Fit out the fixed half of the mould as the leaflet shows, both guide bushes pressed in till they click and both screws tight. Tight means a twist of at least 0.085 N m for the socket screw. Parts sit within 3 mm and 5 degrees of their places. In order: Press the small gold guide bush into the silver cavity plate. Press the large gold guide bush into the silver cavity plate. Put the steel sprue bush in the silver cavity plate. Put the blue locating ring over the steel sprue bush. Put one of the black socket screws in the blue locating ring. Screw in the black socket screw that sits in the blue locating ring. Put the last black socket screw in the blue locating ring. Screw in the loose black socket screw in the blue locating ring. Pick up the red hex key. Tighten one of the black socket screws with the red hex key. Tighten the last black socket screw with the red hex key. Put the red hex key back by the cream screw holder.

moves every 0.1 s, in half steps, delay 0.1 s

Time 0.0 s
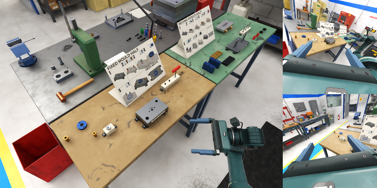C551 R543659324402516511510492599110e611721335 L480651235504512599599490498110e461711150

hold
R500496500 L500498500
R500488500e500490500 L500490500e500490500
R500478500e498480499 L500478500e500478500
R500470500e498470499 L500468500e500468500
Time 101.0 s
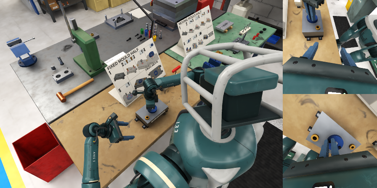C551 R506719395500600500513500599009e576676421 L479705355570564531541500409073e449692266

R499506502502608501500e503506499
R501506504502608501500
R501506504499608502500e503496503
R501506504499608502500
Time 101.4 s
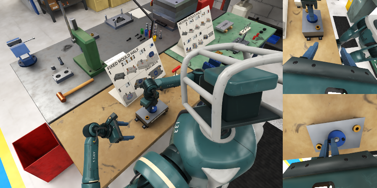C551 R506719395500600500580500561009e576677421 L479705355570564531541500409073e449692267

R501506504500608500500e500498500
R501504504501608498500e500498500
R501504504500608500500e501502498
R501504504502608501500e501498503
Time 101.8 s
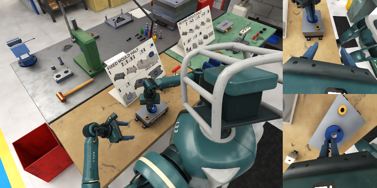C551 R506719395500600499599500487009e576677421 L479705355570564531541500409073e449692266

R501504504502608501500
R503504505500600500500
R503500505500564500500
R501496504
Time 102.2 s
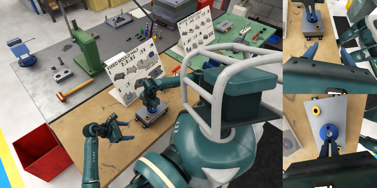C551 R506719395500600499570500429009e576679420 L479705355570564531541500409073e449692267

R501494503
hold
hold
R501494504503458499515
R501494504503412499507
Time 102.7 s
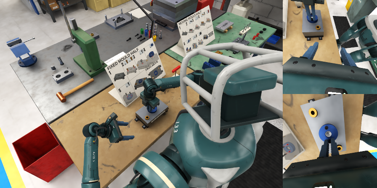C551 R506719395500600500572500430009e576678420 L479705355570564531541500409073e449692267

R501496503500394500500
R502500501500392500500
R500500500501392498500
R498500499501392498500
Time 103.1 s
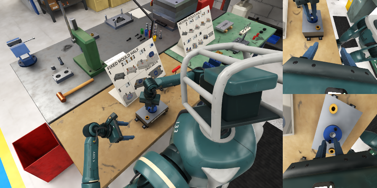C551 R506719396500600500600500490024e576674422 L479705355570564531541500409073e449692267

R500500500500394500500
R500500500500394500500
R500500500500392500500
R500500500501392498500
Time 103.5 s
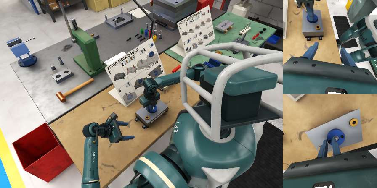C551 R506719396500600500576500564016e576670424 L479705355570564531541500409073e449692267

R500500500501392498500
R500500500500394500500
R500500500500394500500
R500500500500392500500
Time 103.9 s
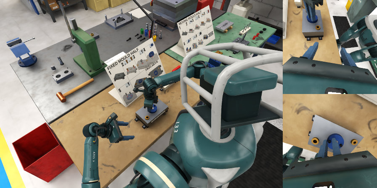C551 R506719396500600500507500600016e575666426 L479705355570564531541500409073e449692267

R500500500501392498500
R500500500501392498500
R498500499500392500500
R500500500500392500500
